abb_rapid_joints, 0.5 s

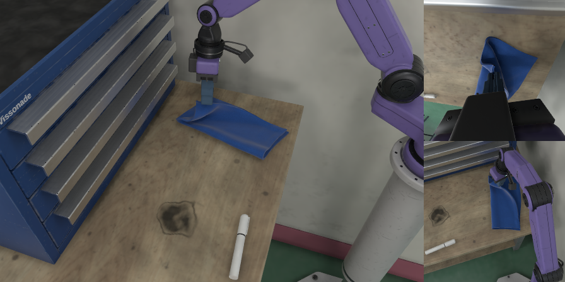R joints 36 -37 35 94 9 51 -19, 524 -44 82, 0 13 -99, 25 -96 -12, 3. Camera 283 639 668, 22 -66 -71, -95 -32 0
MoveAbsJ [36.0,-36.9,34.9,93.7,9.4,51.5,-19.1], vmax, fine, tool0;
g_MoveTo 2.6;

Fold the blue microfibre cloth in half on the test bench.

MoveAbsJ [39.9,-30.1,39.3,91.9,16.1,49.6,-13.3], vmax, fine, tool0;
g_MoveTo 3.3;
